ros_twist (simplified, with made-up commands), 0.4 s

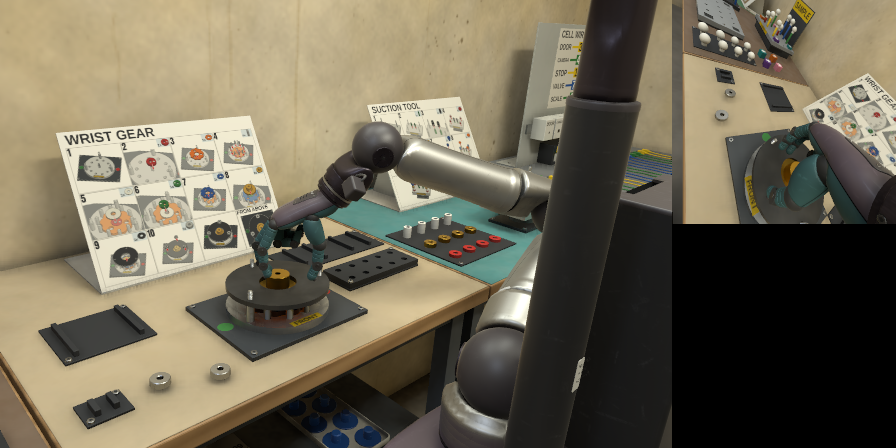R 402 79 957, 3 4 -100, 72 69 5, 55, tips 15 12 124, 24 81 125, 7 83 126, -10 40 66, -21 39 60. Base. Camera -242 604 1338, 68 -65 -34, -68 -73 5

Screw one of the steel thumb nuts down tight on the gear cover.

twist: {linear: {x: -0.052, y: 0.217, z: -0.003}, angular: {x: -0.04, y: 0.04, z: 0.00}}
gripper: {position: 0.055}
thumb: {thumb_x: 0.000, thumb_y: 0.000, thumb_z: 0.000}
index: {index_x: 0.000, index_y: 0.000, index_z: 0.000}
middle: {middle_x: 0.000, middle_y: 0.000, middle_z: 0.000}
ring: {ring_x: 0.000, ring_y: 0.000, ring_z: 0.000}
little: {little_x: 0.000, little_y: 0.000, little_z: 0.000}
cmd_vel: {linear: {x: 0.000, y: 0.000}, angular: {z: 0.000}}
